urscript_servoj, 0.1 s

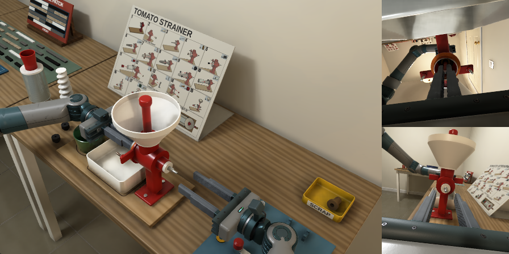R joints 37 43 -46 91 -37 57 -88, 586 -100 155, 0 100 0, 100 0 0, 46. L joints 37 44 -46 90 144 -59 91, 587 108 156, 0 -100 0, 100 0 0, 7. Torso joints 702. Base. Camera 93 -508 888, 58 49 -65, 65 -76 2
servoj([0.6379, 0.7562, -0.8018, 1.5919, -0.6433, 1.0011, -1.5375]) # right
rq_move(163) # right
servoj([0.6412, 0.7642, -0.7988, 1.5746, 2.5118, -1.0282, 1.5940]) # left
rq_move(240) # left
set_torso([0.702])
set_base([0.000, 0.000, 0.0000])

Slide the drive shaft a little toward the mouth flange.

servoj([0.6374, 0.7803, -0.7850, 1.5549, 2.5268, -1.0676, 1.5830]) # left
rq_move(255) # left
set_base([0.000, 0.000, 0.0007])
